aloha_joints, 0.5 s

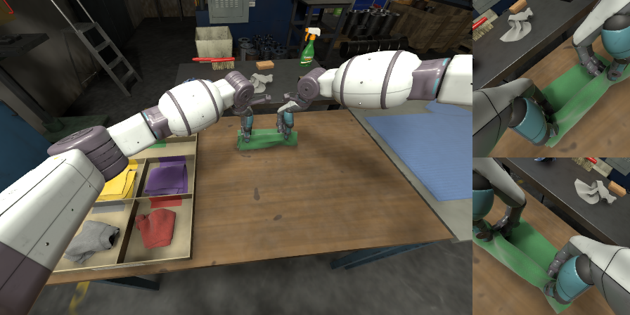R joints 120 48 -116 88 89 -52 32, 774 -284 855, -37 0 -93, 91 18 -37, 8, tips 22 43 153, 29 72 153, 6 70 154. L joints 93 15 -76 80 58 -81 53, 767 -110 856, -38 0 -93, -91 18 37, 6, tips 25 -47 152, 30 -73 154, 6 -73 153. Torso joints 457. Base. Head -6 50. Camera 204 -7 1409, 63 -6 -77, -10 -100 0
[1.625, 0.263, -1.319, 1.389, 1.009, -1.419, 0.919, 0.05, 0.025, -0.047, 0.152, 0.030, -0.073, 0.154, 0.006, -0.073, 0.153, 2.097, 0.844, -2.032, 1.531, 1.557, -0.906, 0.551, 0.07, 0.022, 0.043, 0.153, 0.029, 0.072, 0.153, 0.006, 0.070, 0.154, 0.457, 0.000, 0.000, 0.000, -0.099, 0.881]

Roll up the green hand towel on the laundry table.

[1.647, 0.168, -1.286, 1.131, 1.211, -1.517, 0.764, 0.00, 0.025, -0.069, 0.143, 0.030, -0.057, 0.148, 0.006, -0.065, 0.150, 2.054, 0.716, -2.008, 1.275, 1.824, -1.127, 0.343, 0.00, 0.025, 0.071, 0.142, 0.030, 0.058, 0.149, 0.006, 0.062, 0.150, 0.456, 0.000, 0.000, 0.000, -0.099, 0.880]
